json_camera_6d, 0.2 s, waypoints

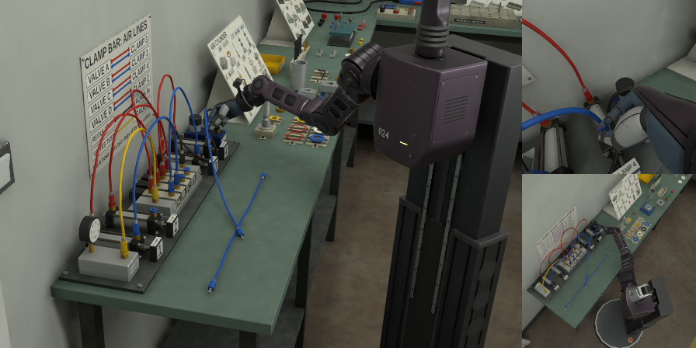R -155 -142 2110, -60 78 -19, -54 -21 82, 1, tips 10 28 105, 13 48 105, 5 37 54, -8 33 49, -17 32 45. Base. Camera 924, 3 -89 -45
{"arm": {"position": [-0.155, -0.142, 2.110], "rotation": [-0.598, -0.587, -0.546, -0.536, -0.214, 0.817], "gripper": 0.001, "thumb": [0.010, 0.028, 0.105], "index": [0.013, 0.048, 0.105], "middle": [0.005, 0.037, 0.054], "ring": [-0.008, 0.033, 0.049], "little": [-0.017, 0.032, 0.045]}, "base": [0.000, 0.000, 0.000]}

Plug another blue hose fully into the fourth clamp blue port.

{"arm": {"position": [-0.155, -0.137, 2.111], "rotation": [-0.579, -0.614, -0.537, -0.541, -0.204, 0.816], "gripper": 0.000, "thumb": [0.016, 0.049, 0.097], "index": [0.017, 0.030, 0.097], "middle": [0.005, 0.037, 0.054], "ring": [-0.008, 0.034, 0.049], "little": [-0.017, 0.033, 0.045]}, "base": [0.000, 0.000, 0.000]}
